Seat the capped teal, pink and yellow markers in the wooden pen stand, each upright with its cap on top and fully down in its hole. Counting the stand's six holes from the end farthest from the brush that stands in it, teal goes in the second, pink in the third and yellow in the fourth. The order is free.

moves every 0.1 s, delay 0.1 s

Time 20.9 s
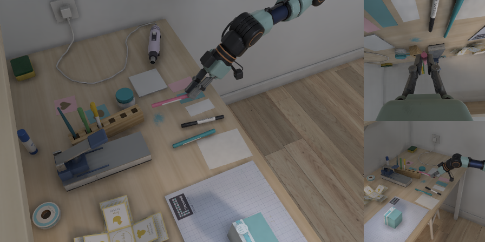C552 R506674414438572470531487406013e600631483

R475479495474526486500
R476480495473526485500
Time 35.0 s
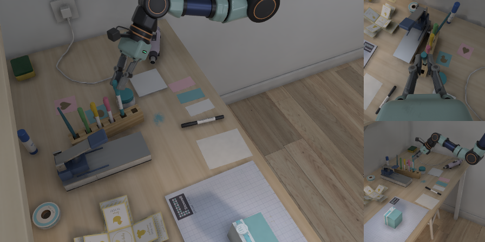C552 R456660408456571445421500562013e555628461

R500518500
R500517500
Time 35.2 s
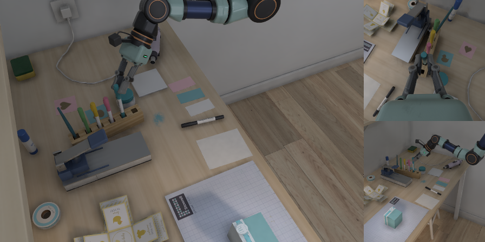C552 R456664408456571445421500562013e555629461

R500515500
R500513500
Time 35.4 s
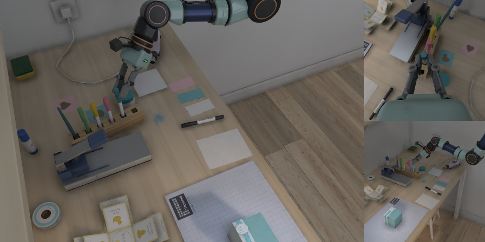C552 R456668408456571445422500562013e555629461

R500509500
R501504500
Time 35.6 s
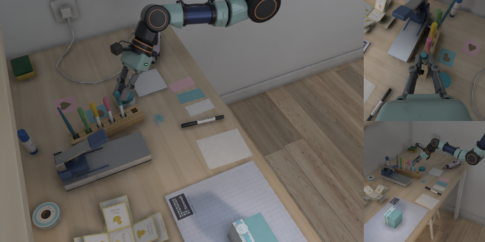C552 R456671408456571445422500562013e555629461

hold
hold
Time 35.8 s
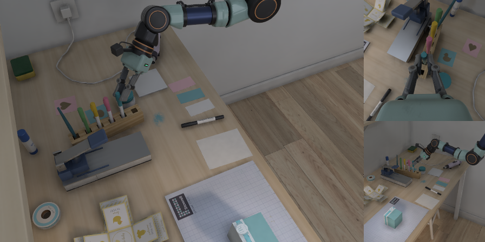C552 R456671408456571445422499562013e556629461

R500502501
hold
hold
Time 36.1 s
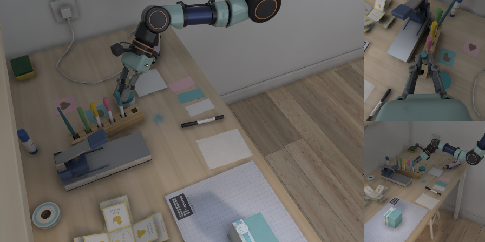C552 R456671408456571445422499562013e556629461

R501502500500500499515
R501502500500500499508
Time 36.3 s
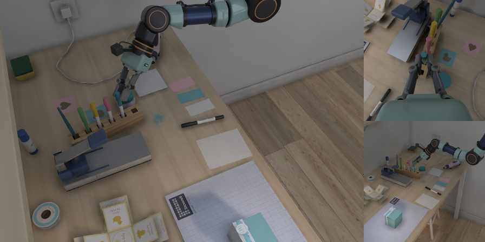C552 R456671408456571445422500562013e556629461

hold
hold
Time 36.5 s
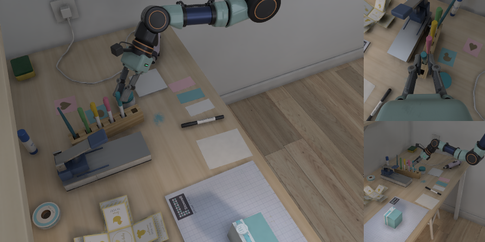C552 R456672408456571445422500562020e556629461

R500498501
R504493505
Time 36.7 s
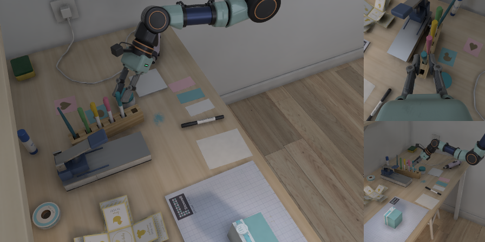C552 R456672408456571445422500562021e556629461

R509487511
R515479519
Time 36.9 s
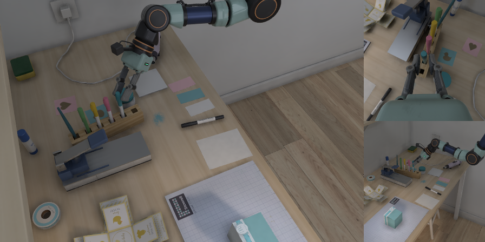C552 R457670409456571445422500562021e556629461

R520473525500500500539
R523473529
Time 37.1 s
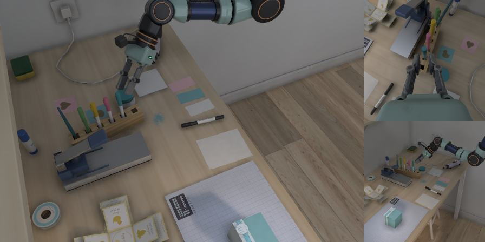C552 R460666413456571445422500562021e560630463

R523477529
R518483523
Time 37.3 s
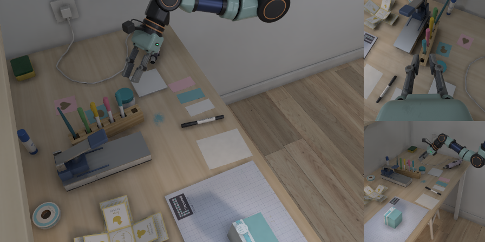C552 R465660419456571445422500562029e565631465

R512491515
R505496507
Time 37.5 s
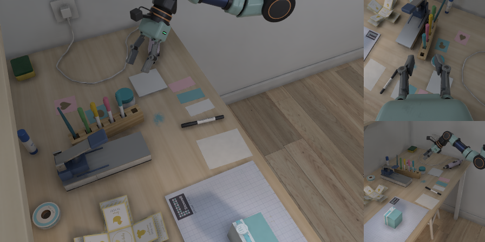C552 R470656425456571445422500562055e569632467

hold
hold
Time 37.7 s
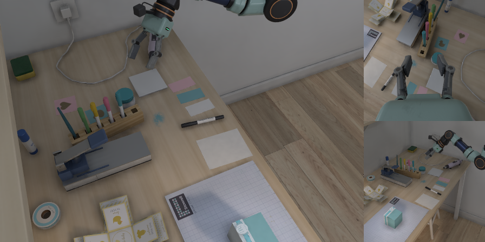C552 R471655427456571445422500562060e570632467

R500500500
hold
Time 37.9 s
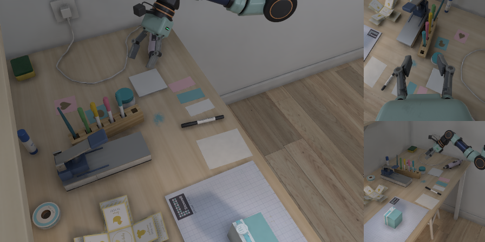C552 R471655427456571445422500562060e570632467

hold
hold
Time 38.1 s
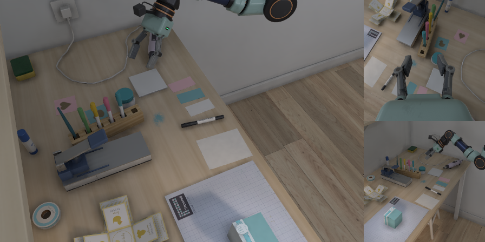C552 R471655427456571445422500562060e570632467

hold
hold
